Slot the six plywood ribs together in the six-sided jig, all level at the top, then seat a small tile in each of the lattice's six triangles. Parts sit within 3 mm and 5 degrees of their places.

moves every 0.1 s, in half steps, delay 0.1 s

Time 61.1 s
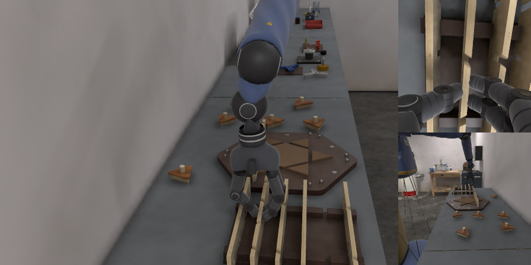C523 R526649477507600498597493478003t500487676i515513677m485513678e565512567

R502416501
R505430505
R513456520e498466519
R524480539e493480541
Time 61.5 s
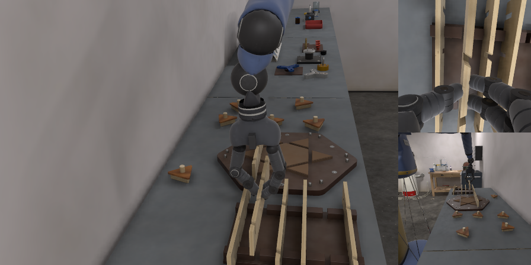C523 R527634478506600498597493478003t500487676i515513677m485513678e564504570

R537492567e488490571
R548496589e488492594
R555496602e490490605
R561496607e495488608
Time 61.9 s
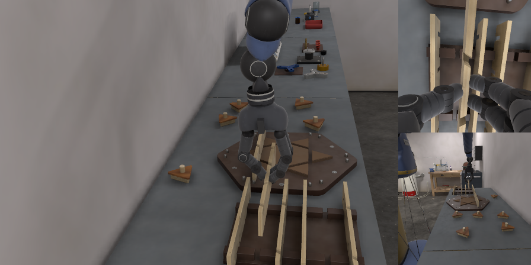C523 R534632491506600498597494478003t500488676i515513677m485513678e562499586

R563496608e500488611
R563496606e505492606
R563498606e509494607
R563498606e514494602
